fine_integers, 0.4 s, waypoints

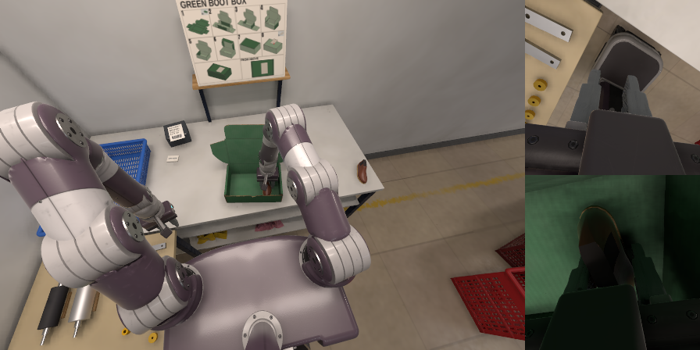R 462 -127 18, 0 0 -100, -18 -98 0, 42. L 296 272 147, 0 0 -100, 35 -94 0, 28. Base. Head -11 57. Camera 12 -13 835, 53 -11 -84, -20 -98 0
46183,-12710,1826,31285,-2835,-78,4236,29597,27245,14702,30880,5583,-23,2798,0,0,0,-1994,9990

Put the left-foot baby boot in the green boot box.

46147,-12747,1644,31293,-2833,-29,3240,29615,27250,14686,30886,5583,-24,2798,-7,0,-1,-2000,9986
